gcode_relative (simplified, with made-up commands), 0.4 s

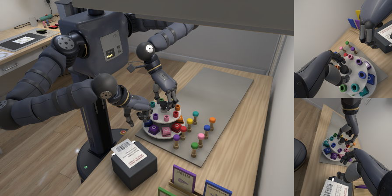R 444 -245 949, 0 0 -100, 37 93 0, 32, tips 15 23 124, 24 70 125, 7 71 125, -10 40 66, -21 39 59. L 460 -91 934, 0 -1 -100, -99 13 0, 41, tips 15 -19 124, 23 -75 126, 6 -74 126, -10 -40 66, -22 -40 59. Base. Camera 838 -717 1479, -49 66 -58, 82 57 -4

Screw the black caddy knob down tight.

T1 G91 G1 X0.0 Y0.0 Z0.0 A0.0 B0.0 C0.0 S32.3
T2 G91 G1 X-1.1 Y-0.7 Z1.1 A0.0 B0.1 C34.1 S41.2
